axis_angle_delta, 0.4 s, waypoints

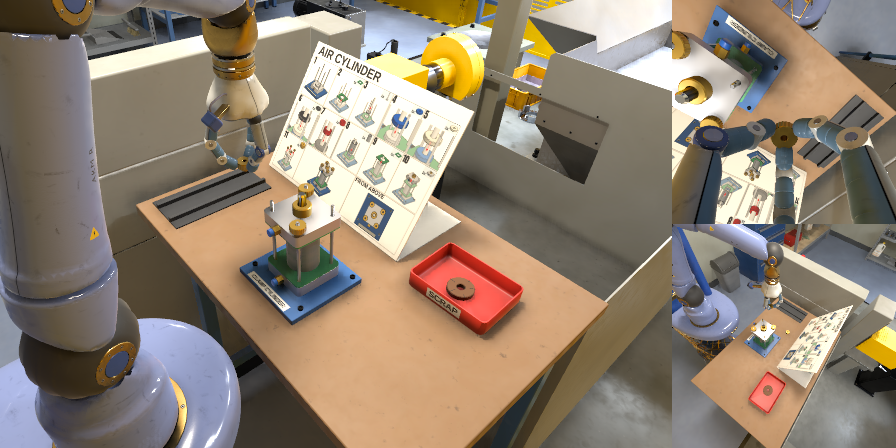R 407 169 209, 1 0 -100, 0 100 0, 20, tips 0 -18 145, 16 9 145, -15 9 145. Base. Camera 1 -407 646, 57 52 -64, 69 -72 3

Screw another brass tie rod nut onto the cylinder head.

position: -0.5 -5.3 0.2; rotation: -0.02 0.03 1.00 8.1; gripper: 0.5; thumb: 0.0 2.2 -1.2; index: -2.6 -1.7 -1.9; middle: 2.4 -1.4 -1.6
base: 0.0 0.0 0.0
